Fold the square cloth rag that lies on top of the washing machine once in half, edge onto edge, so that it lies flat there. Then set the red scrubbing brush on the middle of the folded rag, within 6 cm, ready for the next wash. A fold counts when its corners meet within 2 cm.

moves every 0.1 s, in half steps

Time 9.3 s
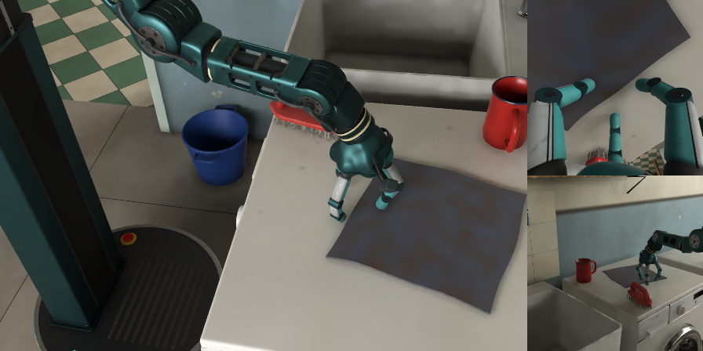C545 R524700428496600501402496517071t500456652i538522653m462522653e451631461

R412506508
R400506510502502502500
R394504511502502502500
R394506511501504504500t500502500
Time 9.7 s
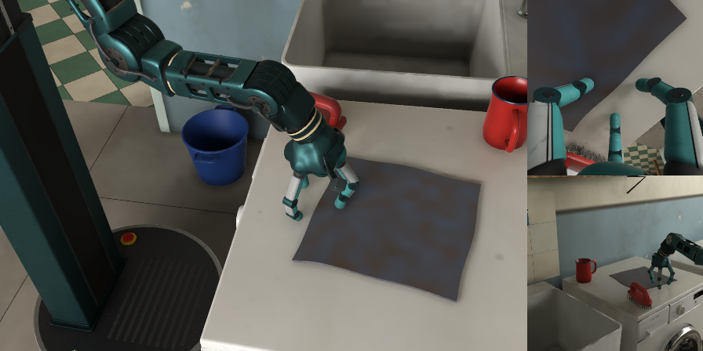C545 R505700430497600501402497518071t500455652i538522653m462522653e433644467

R396506511
R398504511501502504500t500503500
R396504511502502502500
R398506509
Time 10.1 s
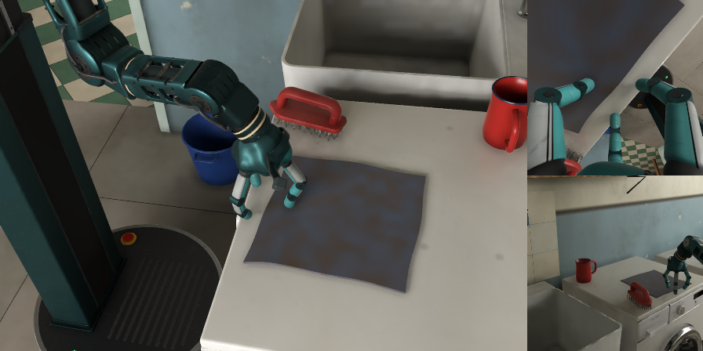C545 R483700432497600501402497520070t500456652i538522653m462522653e416650475

R412510508500502492500
R431514508496502479500
R458520506491500465500
R481524504489500455500
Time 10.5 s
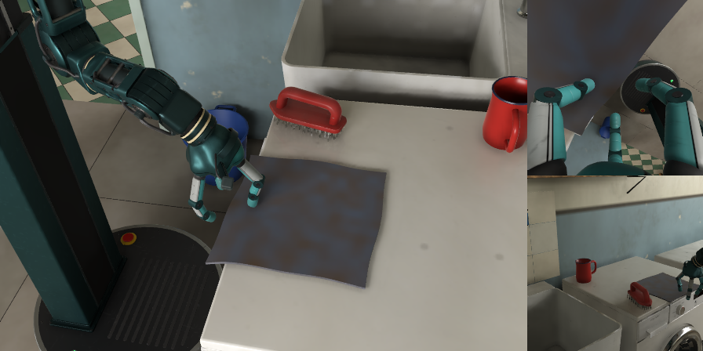C545 R469702433513599497403513521070t500456652i538522653m462522653e401652487

R491526502488500449500t500502500
R495526503488500449500
R498526502490502451500
R500524500491502455500
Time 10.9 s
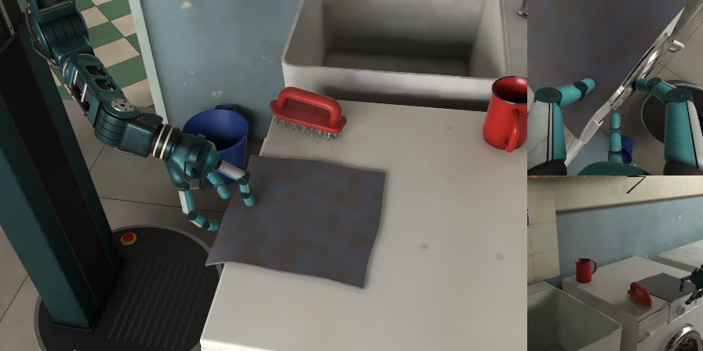C545 R469706434549587490415550518070t500457652i538522653m462522653e395651499

R500518498491502465500
R501514496493502476500
R501508496497500487500
hold
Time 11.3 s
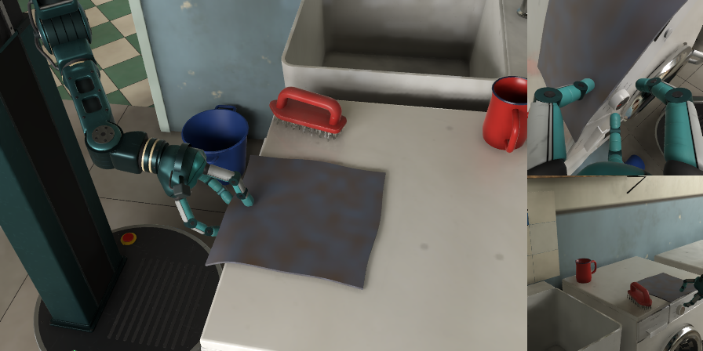C545 R470708433565575486427567516071t500456652i538522653m462522653e396651500

R502504498500500500500
hold
R500502500500500500500
hold
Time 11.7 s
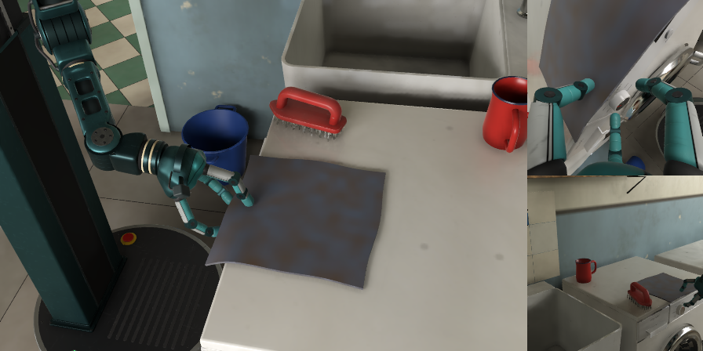C545 R470708433566574485428567516070t500456652i538522653m462522653e396651500

hold
R509492504500508500500t500503500
R517480506500514500500
R519468506
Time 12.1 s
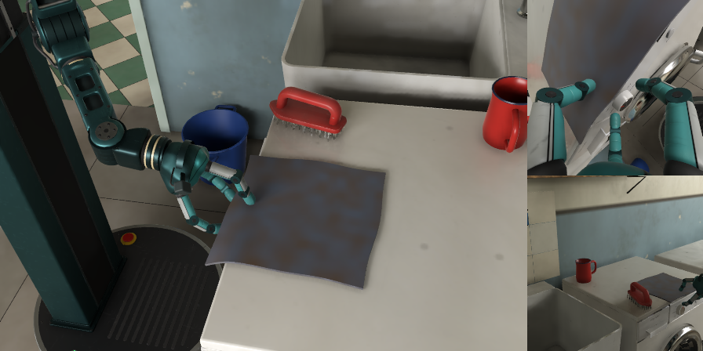C545 R472707434565574482429567520069t500459652i538522653m462522653e394650502

R518462502t500499500
R510466500t500498500
R502474498
R500484500500500500500
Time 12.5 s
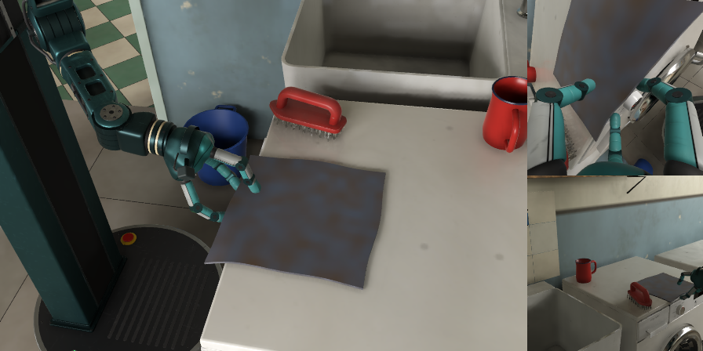C545 R474700434565574482429567520070t500457652i538522653m462522653e392650503

Rt500499500
hold
hold
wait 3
Rt500513501i490494500m509495501
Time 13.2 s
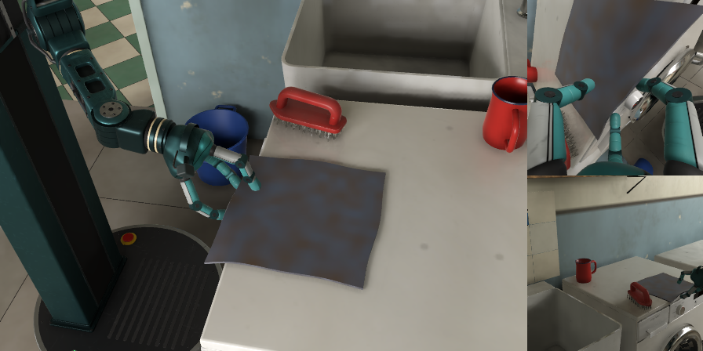C545 R474699434565574481429567520070t500457652i538522653m462522653e392650503

Rt500510503
Rt500511502i490494500m511494500
Rt500514500i493496500m512493499
Rt500517498i495497500m512493498
